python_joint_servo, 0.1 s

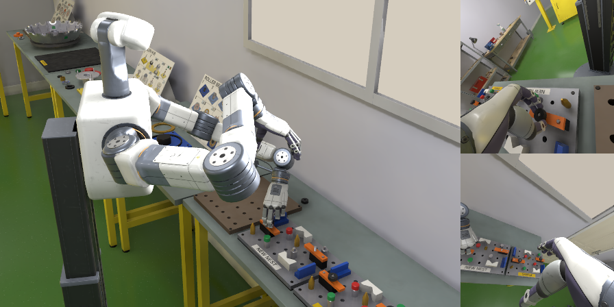R joints 108 50 -81 128 -103 93 -103, 461 -149 454, 0 0 -100, 100 0 0, 96, tips 15 -12 123, 21 106 124, 4 106 125, -13 107 122, -28 104 102. L joints 53 28 -70 66 98 -75 -91, 521 110 60, 0 -2 -100, 46 89 -1, 20, tips 16 -29 124, 24 -64 125, 6 -64 124, -10 -43 56, -22 -42 51. Torso joints 888. Base. Camera 133 -1459 1126, 14 88 -44, 99 -16 -1
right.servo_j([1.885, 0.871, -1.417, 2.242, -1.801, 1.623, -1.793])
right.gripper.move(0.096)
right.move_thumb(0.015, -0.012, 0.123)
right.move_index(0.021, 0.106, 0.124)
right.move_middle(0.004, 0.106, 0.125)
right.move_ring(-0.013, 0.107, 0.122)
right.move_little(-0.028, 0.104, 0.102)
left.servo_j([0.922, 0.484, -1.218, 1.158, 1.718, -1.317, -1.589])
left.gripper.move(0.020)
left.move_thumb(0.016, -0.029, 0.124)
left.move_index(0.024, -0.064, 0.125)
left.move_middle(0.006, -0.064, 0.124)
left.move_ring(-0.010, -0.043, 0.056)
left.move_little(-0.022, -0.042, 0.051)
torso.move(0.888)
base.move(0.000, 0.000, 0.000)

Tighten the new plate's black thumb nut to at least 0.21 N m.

right.servo_j([1.886, 0.872, -1.416, 2.245, -1.799, 1.623, -1.791])
left.servo_j([0.993, 0.358, -1.271, 0.979, 1.714, -1.549, -1.924])
left.gripper.move(0.006)
left.move_thumb(0.016, -0.034, 0.123)
left.move_index(0.024, -0.062, 0.125)
left.move_middle(0.006, -0.062, 0.124)
left.move_little(-0.021, -0.041, 0.052)
